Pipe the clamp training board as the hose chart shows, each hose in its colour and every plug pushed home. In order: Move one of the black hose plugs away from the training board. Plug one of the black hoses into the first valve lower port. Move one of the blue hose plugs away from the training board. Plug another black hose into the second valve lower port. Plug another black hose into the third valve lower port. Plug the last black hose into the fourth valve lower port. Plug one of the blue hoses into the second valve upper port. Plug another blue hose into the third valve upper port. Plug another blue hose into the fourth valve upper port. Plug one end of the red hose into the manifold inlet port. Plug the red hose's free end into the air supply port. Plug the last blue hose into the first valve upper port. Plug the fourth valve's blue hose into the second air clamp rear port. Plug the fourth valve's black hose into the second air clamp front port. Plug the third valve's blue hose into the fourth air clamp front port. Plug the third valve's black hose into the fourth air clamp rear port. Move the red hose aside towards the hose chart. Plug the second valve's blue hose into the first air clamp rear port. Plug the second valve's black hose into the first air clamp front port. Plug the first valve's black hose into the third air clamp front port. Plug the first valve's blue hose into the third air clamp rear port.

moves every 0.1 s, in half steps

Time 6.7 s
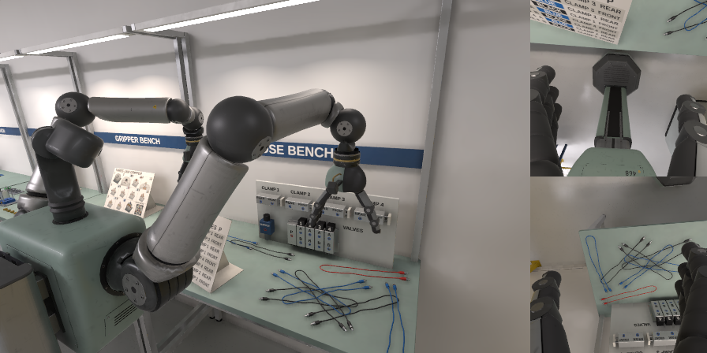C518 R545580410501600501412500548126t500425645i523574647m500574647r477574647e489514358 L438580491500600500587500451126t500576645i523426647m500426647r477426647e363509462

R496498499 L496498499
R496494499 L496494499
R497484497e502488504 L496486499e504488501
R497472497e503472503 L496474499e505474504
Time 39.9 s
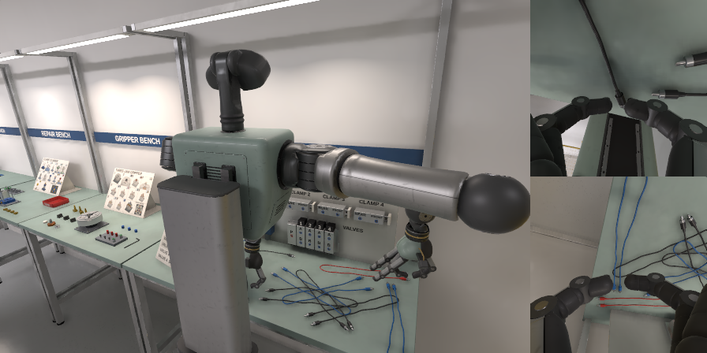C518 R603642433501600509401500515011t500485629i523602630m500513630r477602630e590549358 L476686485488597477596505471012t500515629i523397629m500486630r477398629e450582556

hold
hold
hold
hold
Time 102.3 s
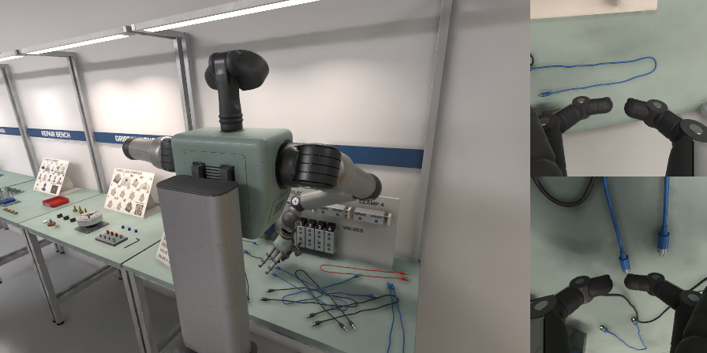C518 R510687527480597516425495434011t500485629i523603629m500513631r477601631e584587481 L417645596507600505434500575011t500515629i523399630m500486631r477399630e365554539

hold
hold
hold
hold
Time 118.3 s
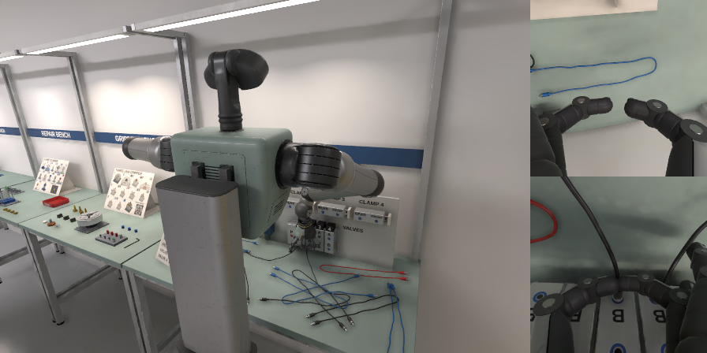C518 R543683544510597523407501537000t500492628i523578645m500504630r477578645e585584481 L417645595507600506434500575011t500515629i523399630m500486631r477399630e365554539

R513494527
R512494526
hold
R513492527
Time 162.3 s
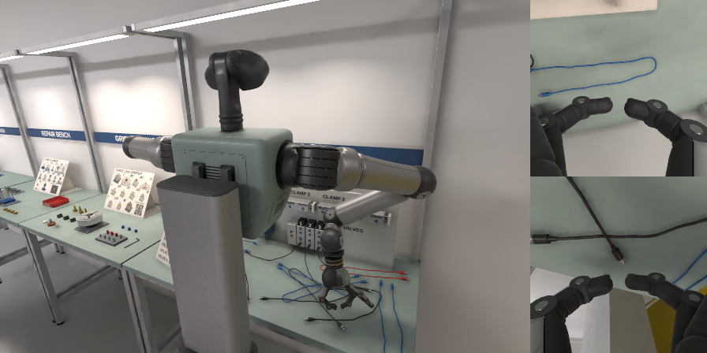C518 R555682446507596473600495506012t500485629i523602629m500514631r477603629e610573450 L417645596507600505434500575011t500515629i523399630m500486631r477399630e365553539

R500538496e497530486
R499520498503500501500
hold
R501500497
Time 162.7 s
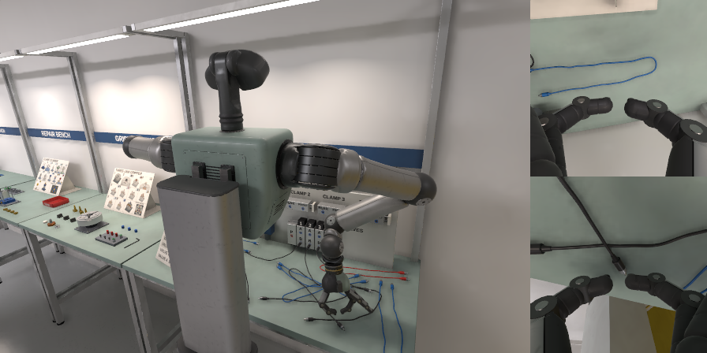C518 R554686446506596475600495506012t500485629i523602629m500514631r477603629e609577448 L417645596507600505434500575011t500515629i523399630m500486631r477399630e365553540

R501500497500500500500
hold
hold
hold
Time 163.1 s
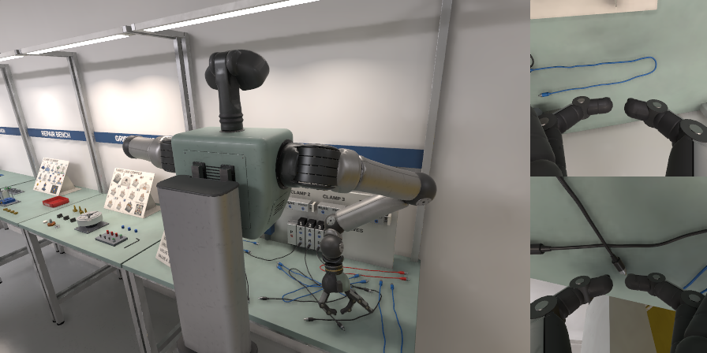C518 R555686446506596474600495506012t500485629i523602629m500514631r477603629e609578448 L417645596507600505434500575011t500515629i523399630m500486631r477399630e365553540

hold
hold
hold
hold
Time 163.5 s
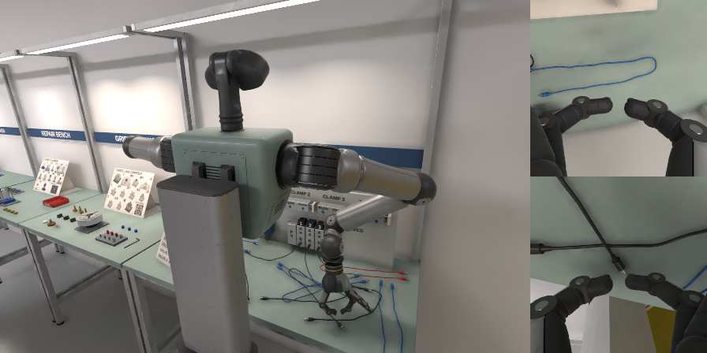C518 R555686446506596474600495506012t500485629i523602629m500514631r477603629e609577448 L417645596507600505434500575011t500515629i523399630m500486631r477399630e365553540

R498512496500502500500
R496524493500504500500e496522489
R498534492500504500500e495532478
R499538494500504500500e495528482
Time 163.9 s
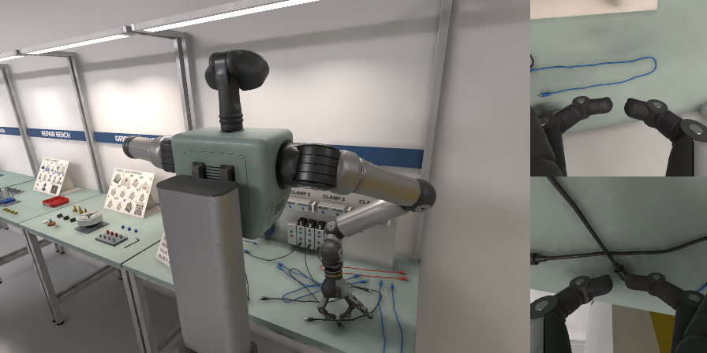C518 R554692445506596474600495504012t500485629i523602629m500514631r477603629e608582446 L417645596507600505434500575011t500515629i523399630m500486631r477399630e365553540

R500532496
R499522498
R499516498
R501514497
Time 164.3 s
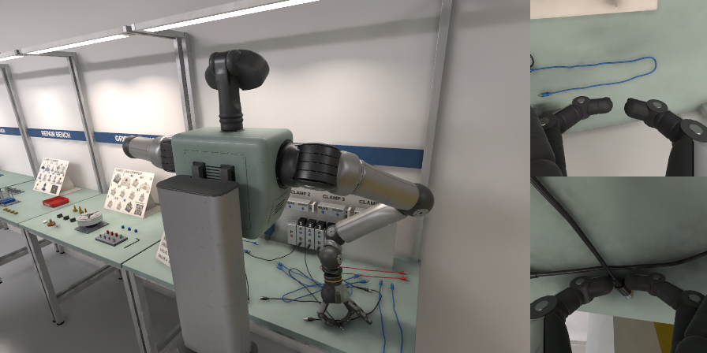C518 R554697445506596474600495503011t500486628i523603628m500514630r477603629e607585446 L417645596507600505434500575011t500515629i523399630m500486631r477399630e365553540

hold
Rt500501502m500497501
Rt500502502m500496501
Rm500496501
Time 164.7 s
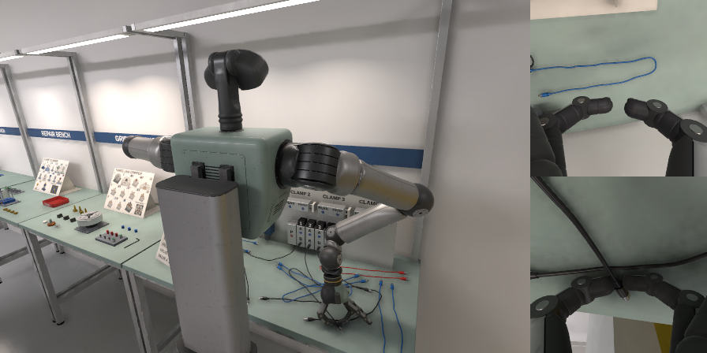C518 R553697445506596474600495503006t500487627i523604628m500511630r477603629e607585445 L417645596507600505434500575011t500515629i523399630m500486631r477399630e365553540

Rt500503502m500496501
Rt500499501m500498499
Rt500504498i500495505m500491495r500496504
Rt500508496i500494505m500484490r500494505
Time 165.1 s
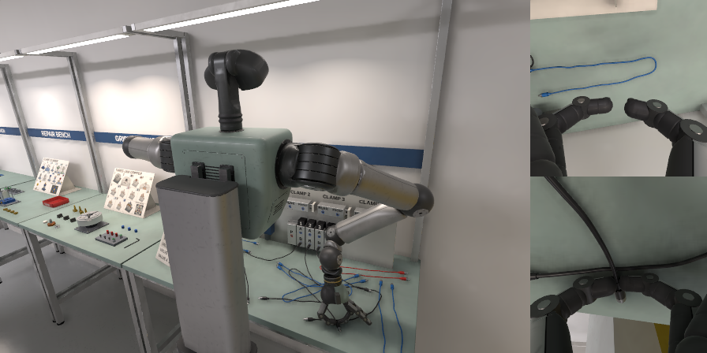C518 R554697445506596474600495503000t500489626i523604628m500506628r477601631e607585445 L417645596507600505434500575011t500515629i523399630m500486631r477399630e365553540

Rt500510495m500484489r500494505
Ri500494505m500486491r500494505
Rt500508497i500494505m500487492r500494505
Rr500493505
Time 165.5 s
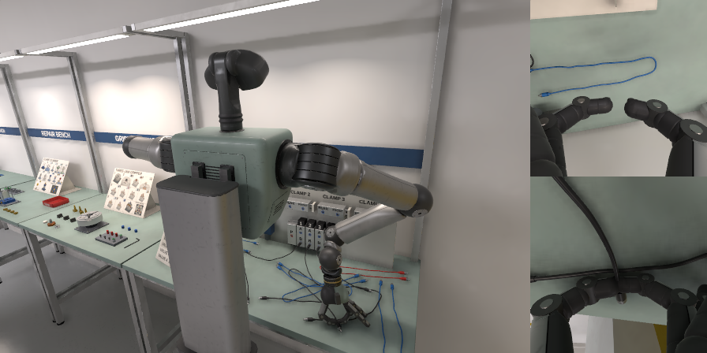C518 R554697445507596474600494503000t500492625i523603629m500504627r477594637e607586446 L417645596507600505434500575011t500515629i523399630m500486631r477399630e365553540

Rt500508497m500486491
hold
Rt500509496r500496502
R501496497m500485490r500495503
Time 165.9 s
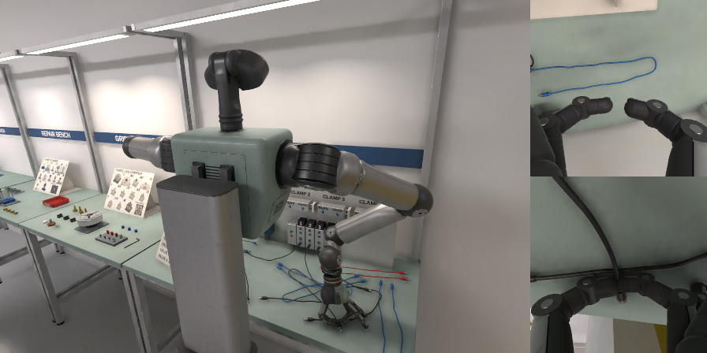C518 R554697445507596474600494503000t500492625i523603629m500504628r477589640e607586446 L417645596507600505434500575011t500515629i523399630m500486631r477399630e365553540

R503482496r500495503
R500462496i500494505m500484490r500495503
R501446497t500507497i500494505m500487492
R500426500500504500500t500504499i500494505m500492496
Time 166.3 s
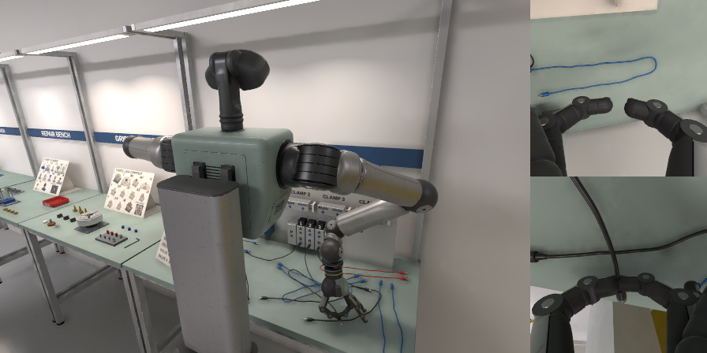C518 R554690445506596474600495503000t500492627i523596634m500504629r477583643e609582445 L417645596507600505434500575011t500515629i523399630m500486631r477399630e365553540

R501410502500510500500i500493505
R502420508500518500500t500506497i500493504m500489493
R502446512499528498500t500507496i500493504m500487491
R502468517499536498500t500508495i500493504m500485490
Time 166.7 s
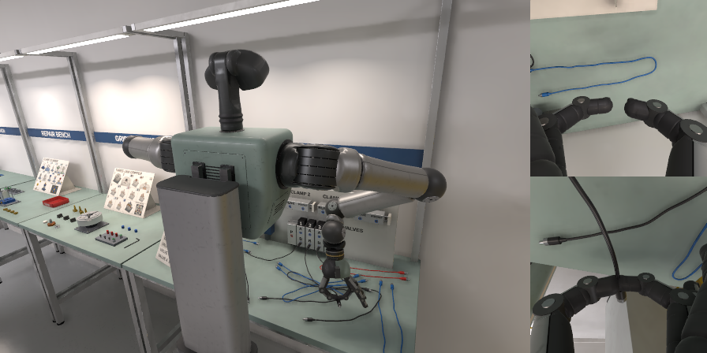C518 R554673447502596474599494486000t500492627i523587640m500504630r477582644e612573443 L417645596507600505434500575011t500515629i523399630m500486631r477399630e365553540

R502484517499536498500t500510495i500493504m500484489
R502492517501536497500t500508496i500493504m500487491
R502494517501538497500t500504498i500494503m500492495r500499500e508486489
R502498517500536500500t500504498m500492495e506486490
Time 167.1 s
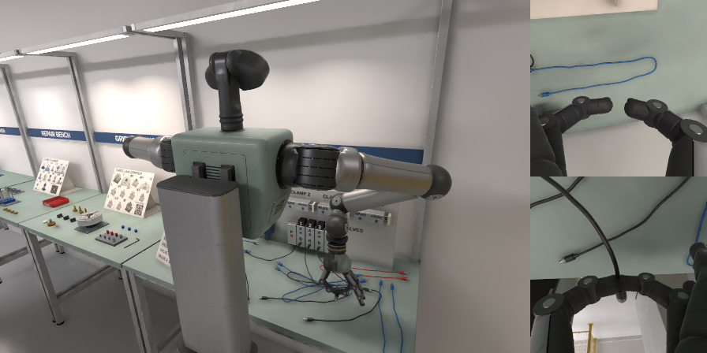C518 R554671451497597474592493461000t500493627i523580644m500505630r477582644e614570440 L417645596507600505434500575011t500515629i523399630m500486631r477399630e365553540

R501502518500536500500i500497501r500499500
R501502518499536498500r500498501
R501502515499536498500r500497501
R501504518502536499500
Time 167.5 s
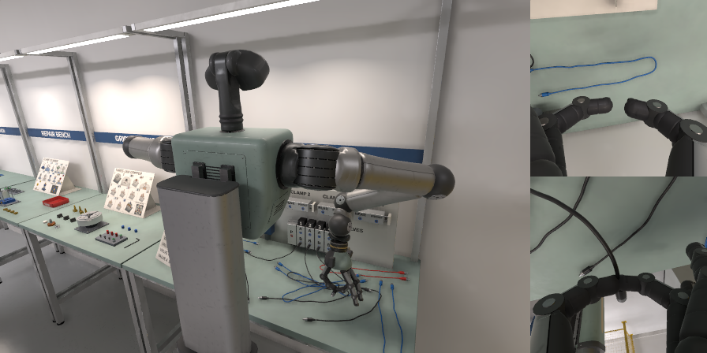C518 R554671456490596476576492435000t500493628i523577645m500505630r477579645e615569438 L417645596507600505434500575011t500515629i523399630m500486631r477399630e365553539

R501506518502536499500
R502506517499536498500
R501506518499536498500
R502506520499536498500
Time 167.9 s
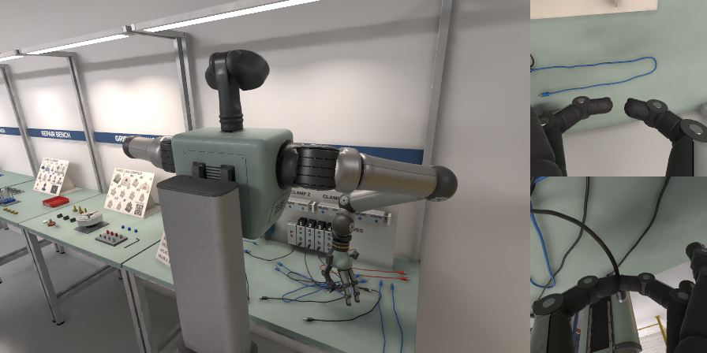C518 R554673460485597478558491419000t500493628i523577645m500505630r477578645e615569436 L417645596507600505434500575011t500515629i523399630m500486631r477399630e365553539

R503506521499536498500
R501506522499536498500
R501504522499536498500
R502504524500536500500
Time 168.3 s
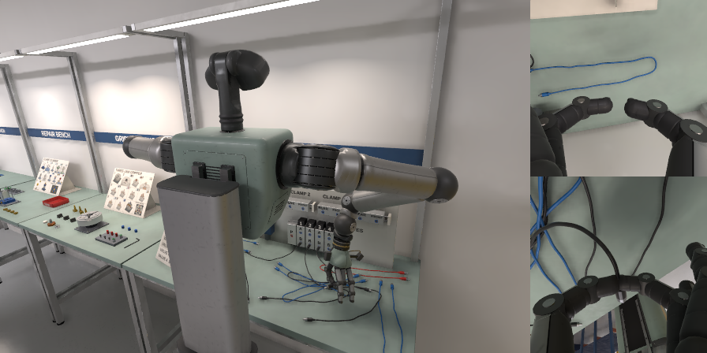C518 R554674466480596483530489405000t500493628i523577645m500505630r477578645e615570435 L417645596507600505434500575011t500515629i523399630m500486631r477399630e365553539

R503504526500536500500
R503504526499536498500e498500505
R501504527497536499500e499498510
R501502531497536499500
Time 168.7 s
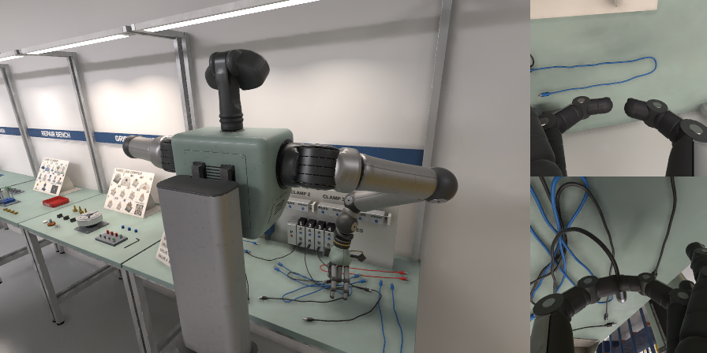C518 R555675473477596487503487401000t500493628i523577645m500505630r477578645e615570435 L417645596507600505434500575011t500515629i523399630m500486631r477399630e365553539

R503502535497536499500
R503502535497536499500
R503502535497536499500
R502500533498536501500
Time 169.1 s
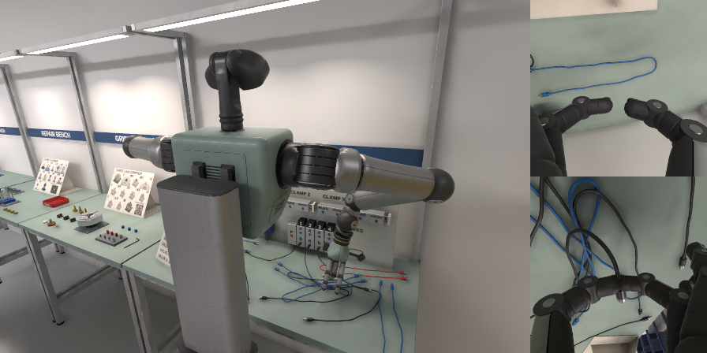C518 R555676482474596492475485404000t500493628i523577645m500505630r477578645e614571437 L417645596507600505434500575011t500515629i523399630m500486631r477399630e365553540

R503498535498536501500
R502498533498536501500
R501496531498536501500
R500496530498536501500
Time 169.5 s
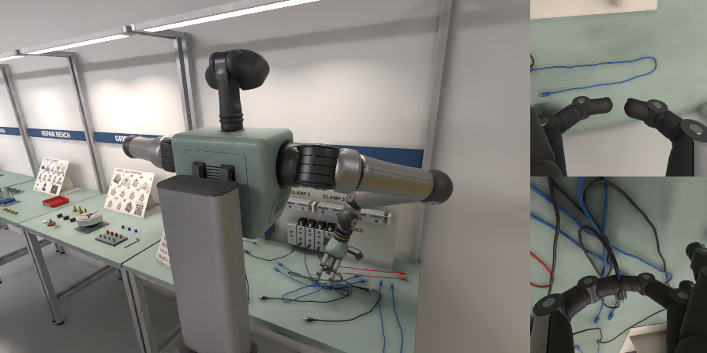C518 R556675489472596497450483415000t500493628i523577645m500505630r477578645e614573438 L417645596507600505434500575011t500515629i523399630m500486631r477399630e365553539

R500496530498536501500
R501496527498536501500
R500494525498536501500
R501494522499536503500
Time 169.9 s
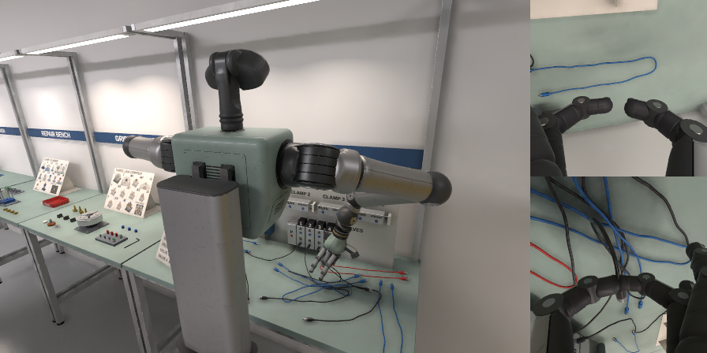C518 R556674496471596504429481432000t500493628i523577645m500505630r477578645e613574438 L417645596507600505434500575011t500515629i523399630m500486631r477399630e365553539

R500494521499536503500e500500500
R500492521501538502500e500498500
R498490522501536502500t500505498m500490494
R497492520501536502500m500491495
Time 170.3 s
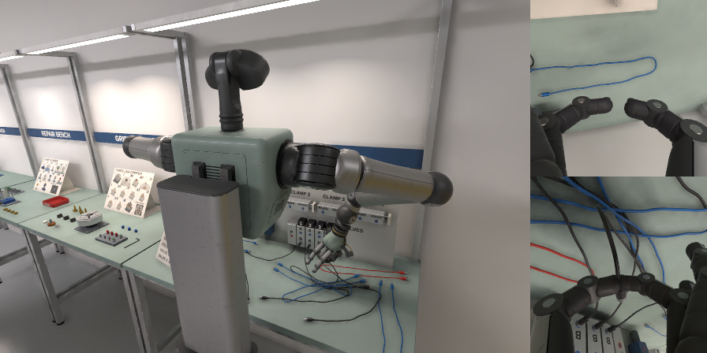C518 R555673502471595512413479455000t500493628i523577645m500505630r477578645e613574437 L417645596507600505434500575011t500515629i523399630m500486631r477399630e365553539

R498492517499536503500m500490494
R499492519501536502500t500505497
R499492519502536504500t500506497m500489493
R498492517502536504500t500504498m500491495r500499500
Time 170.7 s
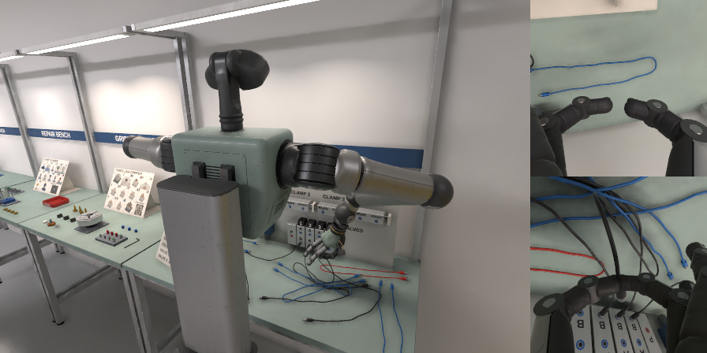C518 R555671506474594520404477481000t500493628i523577645m500505630r477578645e613575436 L417645596507600505434500575011t500515629i523399630m500486631r477399630e365553539

R501492518501536502500
R499494519501536502500
R500496521501536502500m500491494r500501500
R501498522501536502500t500505497
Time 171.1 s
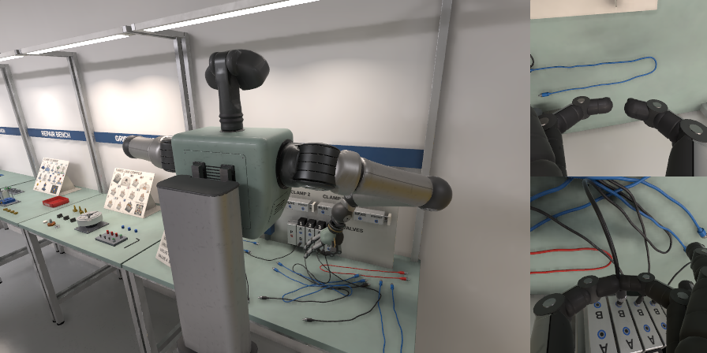C518 R555670510478594526403476505000t500493628i523577645m500505631r477577645e613577436 L417645596507600505434500575011t500515629i523399630m500486631r477399630e365553539

R502500524503536501500
R505510529503536501500t500506497m500490493e494510519
R510520535501536502500t500507496m500488492
R515534540501526502500t500508495m500486490
